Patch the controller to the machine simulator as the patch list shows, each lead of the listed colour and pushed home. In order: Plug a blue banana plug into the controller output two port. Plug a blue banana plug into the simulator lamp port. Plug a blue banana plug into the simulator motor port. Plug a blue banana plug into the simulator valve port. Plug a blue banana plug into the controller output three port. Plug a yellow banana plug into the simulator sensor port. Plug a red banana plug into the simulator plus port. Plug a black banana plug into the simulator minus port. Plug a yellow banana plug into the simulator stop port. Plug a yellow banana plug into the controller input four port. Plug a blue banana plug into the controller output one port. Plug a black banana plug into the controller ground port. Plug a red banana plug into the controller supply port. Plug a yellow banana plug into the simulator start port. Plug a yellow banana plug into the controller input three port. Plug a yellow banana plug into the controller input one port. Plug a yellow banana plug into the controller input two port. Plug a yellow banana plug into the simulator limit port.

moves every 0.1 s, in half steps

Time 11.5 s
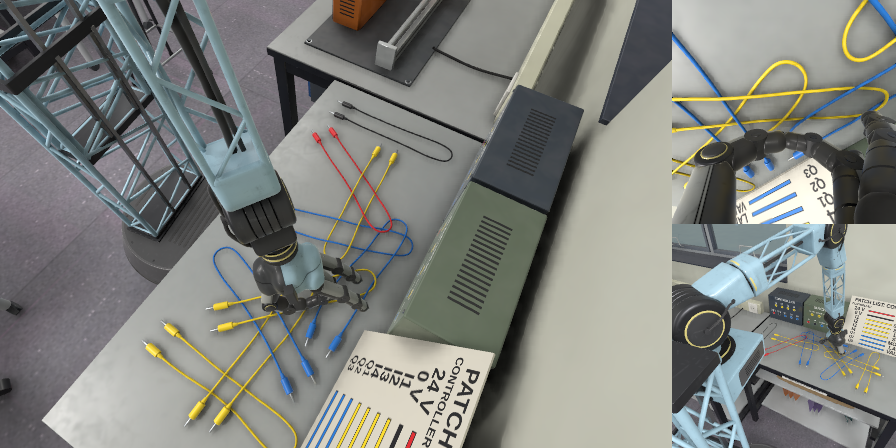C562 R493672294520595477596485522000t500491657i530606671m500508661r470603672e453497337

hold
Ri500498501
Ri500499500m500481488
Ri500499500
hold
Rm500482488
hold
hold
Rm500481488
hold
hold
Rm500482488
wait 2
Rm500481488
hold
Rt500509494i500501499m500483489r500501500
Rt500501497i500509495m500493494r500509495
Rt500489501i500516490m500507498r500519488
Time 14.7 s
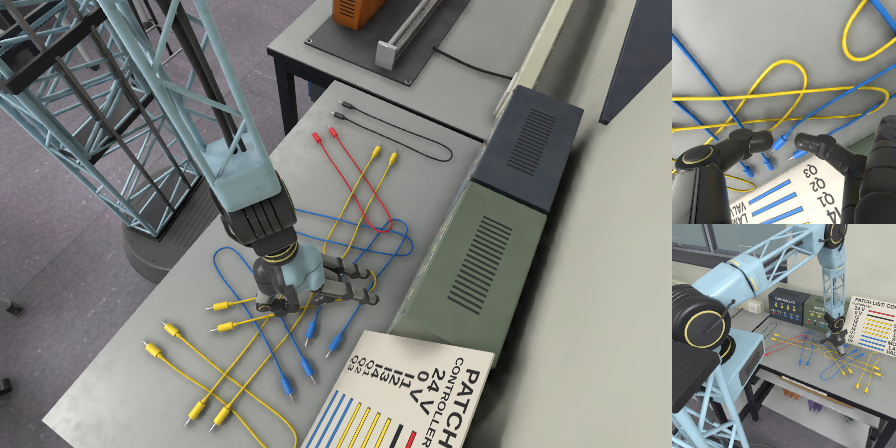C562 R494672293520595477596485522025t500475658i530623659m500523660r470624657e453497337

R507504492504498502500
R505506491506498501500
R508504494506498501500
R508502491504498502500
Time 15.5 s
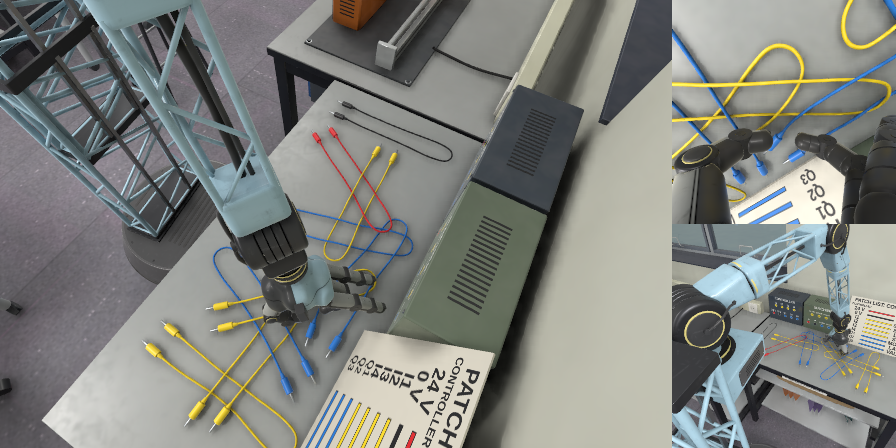C562 R497674290518597485596486524026t500474658i530623659m500524660r470624657e453501335

R506506495504498502500
R505508496
R503508498
R502510499
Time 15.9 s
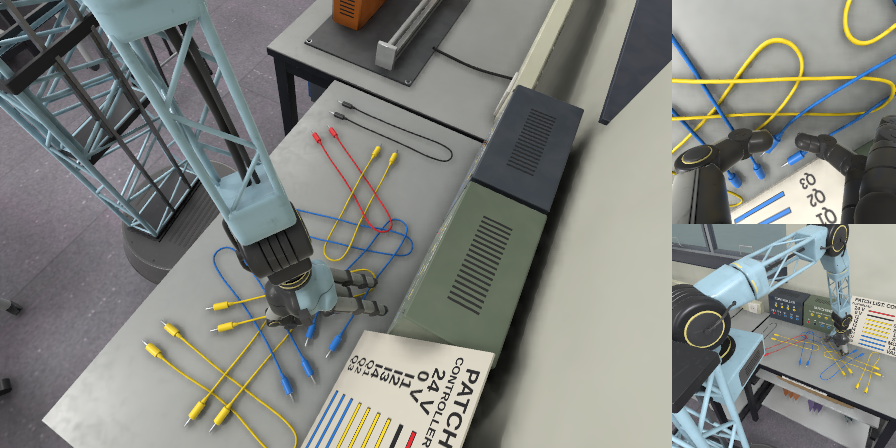C562 R498676289518597486596486525026t500474658i530623659m500524660r470624657e453503335

R500510500
R500512500
R500510500
R500510500
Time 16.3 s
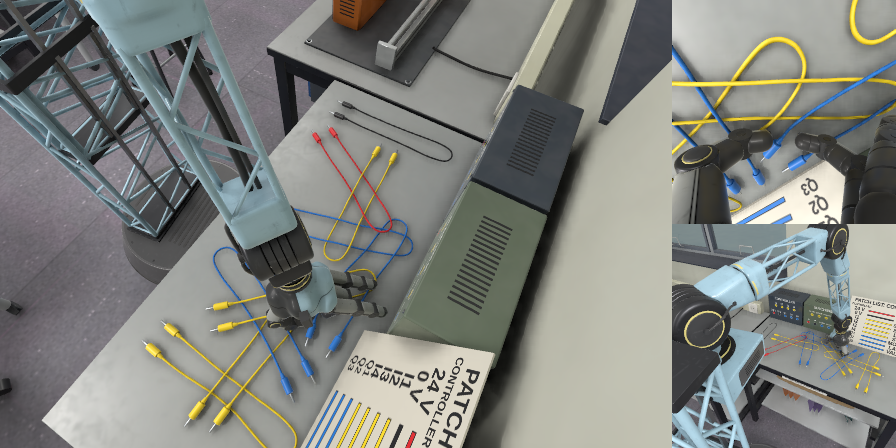C562 R498679289518597486596486525026t500474657i530623659m500524660r470624657e453506335

R500508500
R500498500
hold
hold
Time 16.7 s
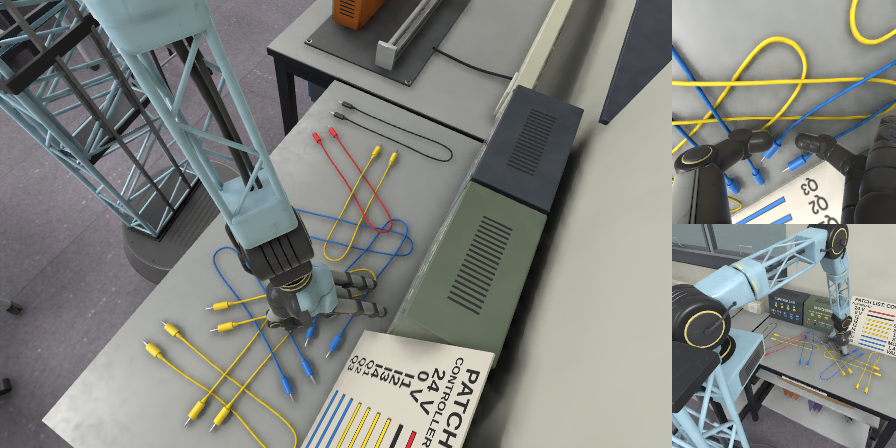C562 R498678289517598486596486525026t500475657i530623659m500524660r470624657e454506335

Rt500500501
hold
hold
Rt500501501i500502498m500498500
Rt500504500m500495500
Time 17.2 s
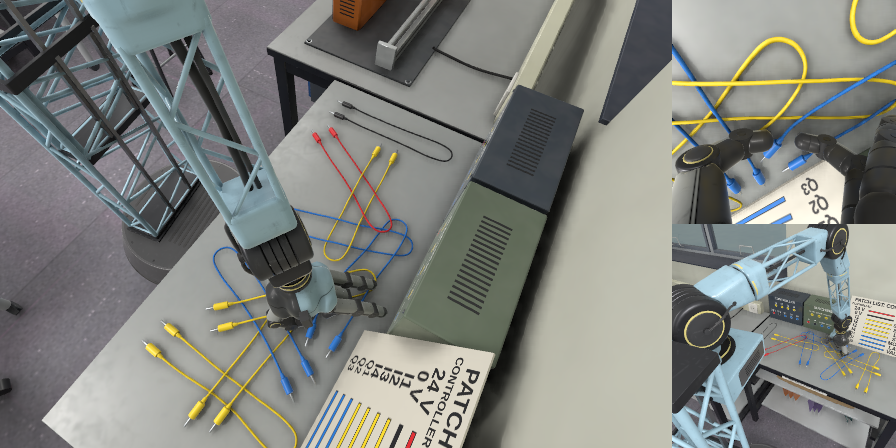C562 R498678289518597486596486525024t500475658i530623659m500523660r470624657e453505335

Rt500505500
Rm500495500
Rt500504500m500495500
Rm500495500
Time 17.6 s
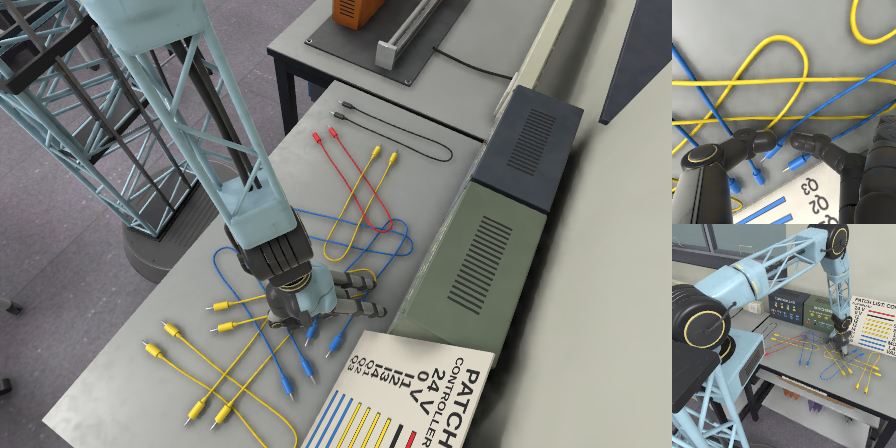C562 R498678289518597486596486525014t500480658i530622659m500517660r470624657e453506335

Rt500503500m500495500
Rt500504500m500495500
Rt500504500m500495500
Rt500504500m500495500
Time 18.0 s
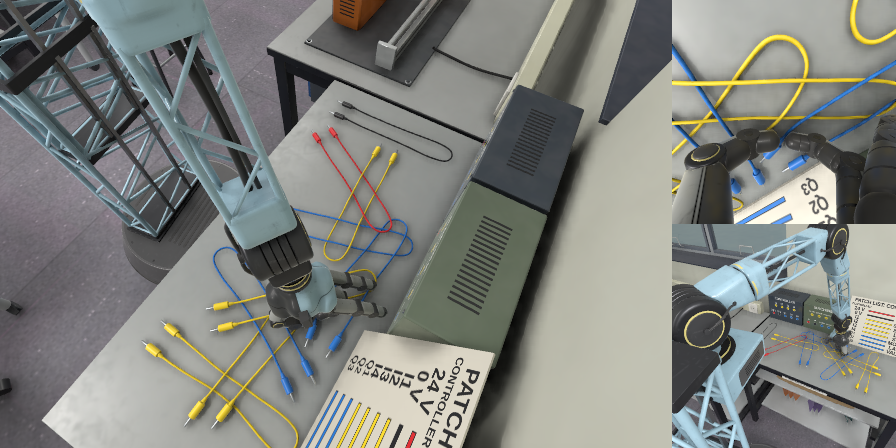C562 R498678289518597486596486525005t500483658i530622659m500511660r470624657e453506335

Rt500504500m500495500
Rt500505500m500495500
Rt500505500m500495500
Rt500505499m500494499
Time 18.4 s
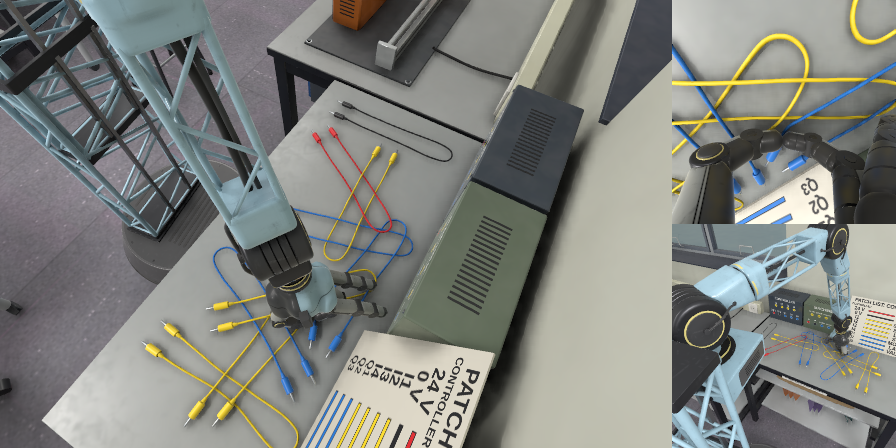C562 R498678289518597486596486525000t500487659i530622659m500507661r470624657e453506335

Rt500505499m500495499
Rt500501499m500498499
Rt500506496i500501499m500491494r500498502
Rt500511492i500498502m500483488r500494505
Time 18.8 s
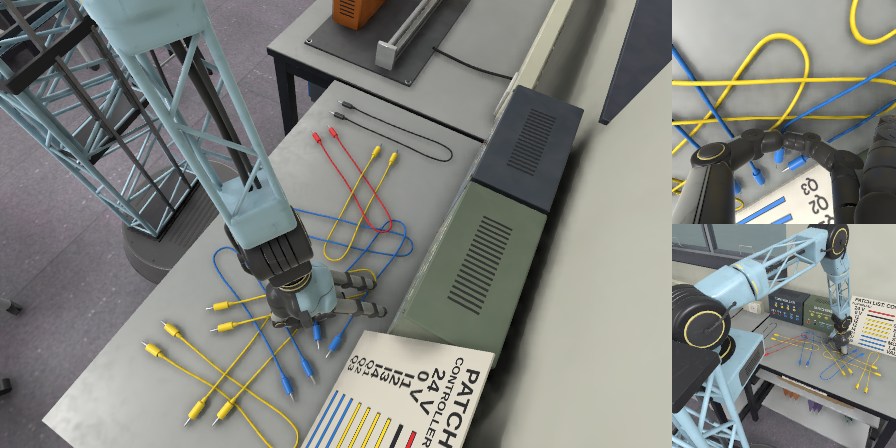C562 R498678289518597486596486525000t500488659i530622660m500506661r470623658e453506335

Rt500515490i500494505m500477483r500493506
R494494505i500492507r500492506
R485486510i500491506r500492506
R476474514i500493505r500492506
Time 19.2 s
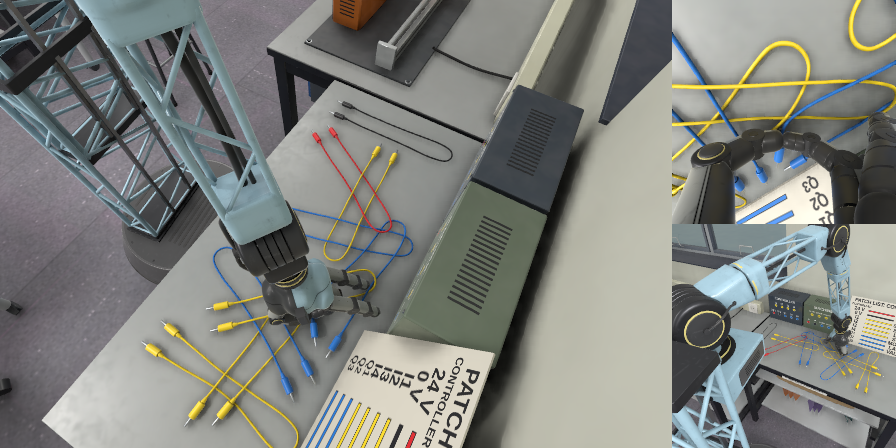C562 R495676291518597486596486525000t500488659i530611668m500506661r470614665e452503334

R471468518i500493505m500477483r500492505
R479476512i500492505r500492505
Ri500495503r500492505
Ri500499500r500492505
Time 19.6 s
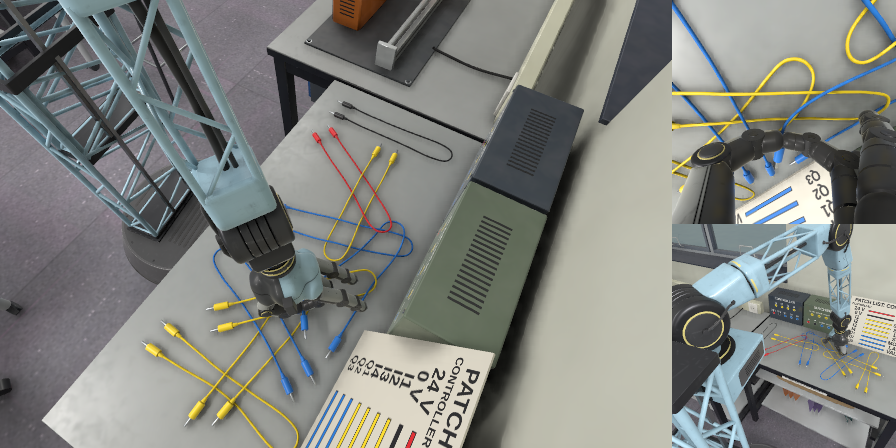C562 R492672293518597486596486525000t500488659i530604672m500506661r470605671e450498334

Ri500498501r500492504
Ri500496502r500493504
R501498502r500494503
R511490514500496500500i500496502r500496502
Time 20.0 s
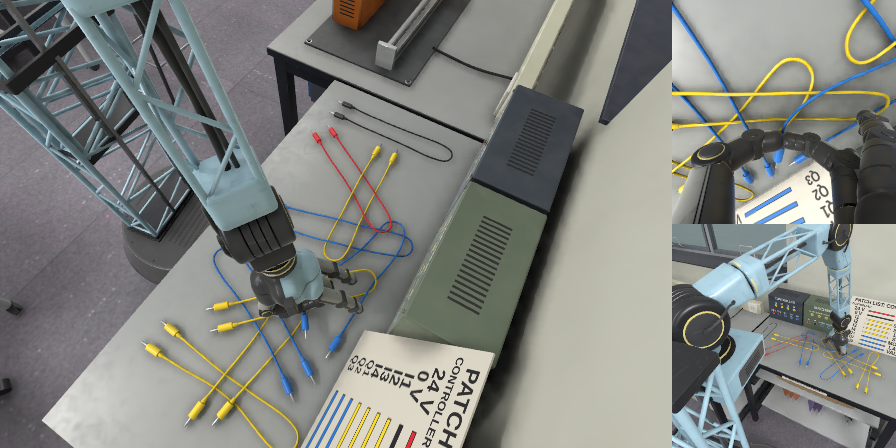C562 R492672293518597486596486525000t500488659i530601674m500506661r470597676e450498334

R523478533500492500500i500497501
R538466554500486503500i500497501
R552460571498482504500i500497501
R563460585498480504500i500496501
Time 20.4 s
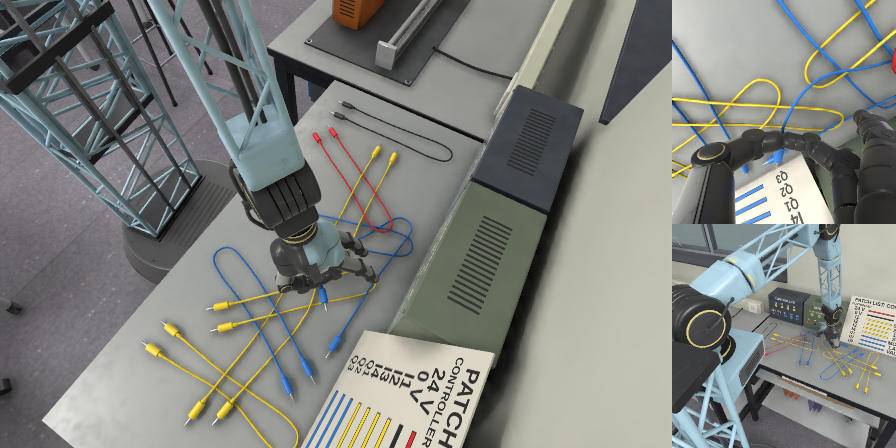C562 R502665306518598488592488536000t500488659i530597675m500506661r470595676e456491342

R567468595498476504500i500497501
R568476599498474504500
R571482599497474502500
R572488601497474502500
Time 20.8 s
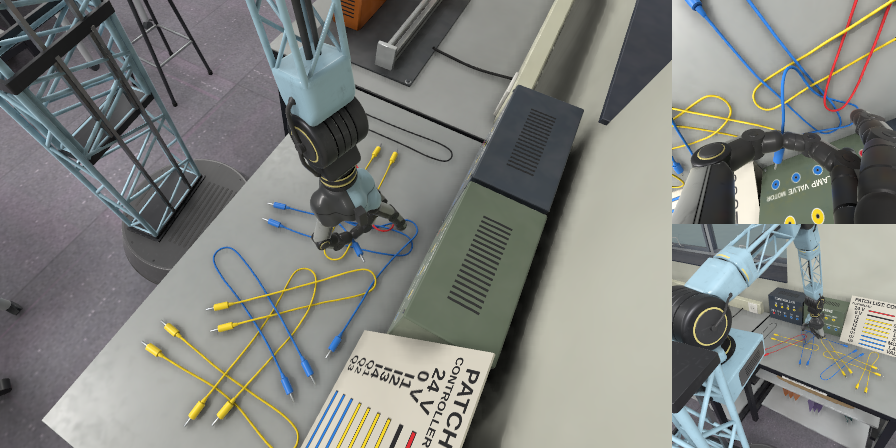C562 R517660327518598489584490554000t500488659i530595676m500506661r470595676e468485358

R571492599498474504500
R573494598497474502500
R573498598497474502500
R577504597497472502500
